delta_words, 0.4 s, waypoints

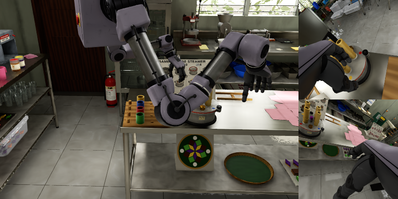R 375 392 888, 0 100 0, 60 0 80, 96, tips 15 -12 123, 26 105 124, 5 106 125, -16 106 122, -40 102 103. L 166 565 1500, 0 100 -1, -75 0 67, 50, tips 15 -14 125, 23 -79 126, 5 -79 125, -11 -40 66, -27 -38 59. Base. Camera 806, 0 43 90, 100 0 0

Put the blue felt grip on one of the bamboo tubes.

R right 0 tipaway 0t500500500i500500500r500500500 L left 132 down 81 away 19 tipaway 0 close 1t500499500i500501500r500500500l500500500
